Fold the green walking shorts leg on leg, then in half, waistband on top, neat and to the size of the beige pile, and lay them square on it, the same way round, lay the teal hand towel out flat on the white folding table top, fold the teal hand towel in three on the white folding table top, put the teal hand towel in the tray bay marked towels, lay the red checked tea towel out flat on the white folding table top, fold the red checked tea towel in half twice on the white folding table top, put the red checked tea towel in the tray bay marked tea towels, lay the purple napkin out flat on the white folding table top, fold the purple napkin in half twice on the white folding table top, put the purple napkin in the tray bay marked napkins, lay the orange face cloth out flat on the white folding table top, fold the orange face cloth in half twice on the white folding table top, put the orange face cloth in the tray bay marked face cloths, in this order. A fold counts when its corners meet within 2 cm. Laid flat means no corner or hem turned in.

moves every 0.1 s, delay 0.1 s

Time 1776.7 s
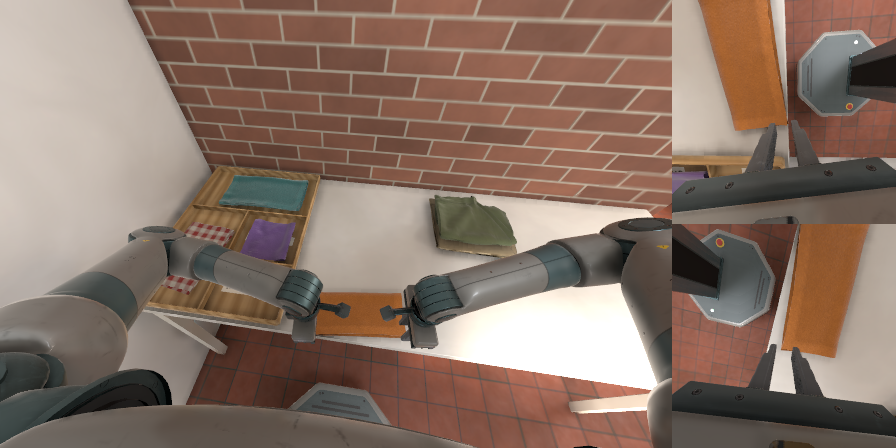C551 R545678300500600507503493600029e625585303 L481678302500600507497507400028e400613322 E508550

R516495499499500500504 L514496501500491500500
R526492499 L525494502499485499500
R533490499498501500500 L532493503498480499500
R537489500 L535493505498478499500
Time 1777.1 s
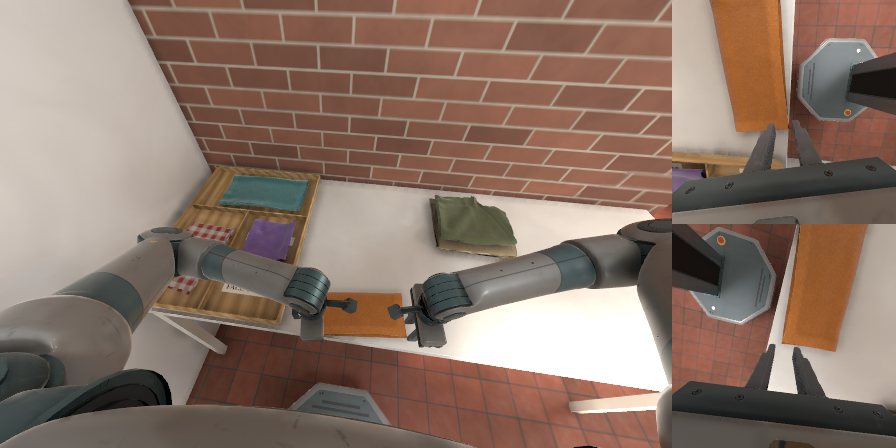C551 R551676300500600506503494600033e631581298 L487677303500600506510506401032e406615322 E508550

R538489501498501500500e531474475 L536493505498477499500e537511504
R537490501498501500500 L535494506498476499504e536504508
R535490501498501500500 L534495506498476499503e535498512
R534490501498501500500 L534496506498476499500e534497510
